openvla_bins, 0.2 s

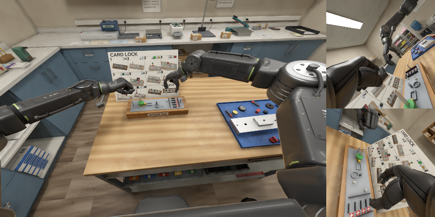R 45 -107 611, 0 67 75, -81 -44 39, 46, tips 13 10 105, 20 68 105, 6 69 106, -8 34 55, -18 33 50. L -153 -89 577, 59 23 77, -67 68 31, 0, tips 29 -54 85, 17 -35 54, 4 -34 54, -8 -32 49, -19 -32 46. Base. Head -5 48. Camera 542, 0 -67 -75

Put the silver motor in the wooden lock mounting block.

129 128 128 128 128 128 144 128 128 128 128 128 128 128 128 128 128 128 128 128 128 128 129 128 128 128 128 128 0 128 128 128 128 128 128 128 128 128 128 128 128 128 128 128 129 92 128 128 128
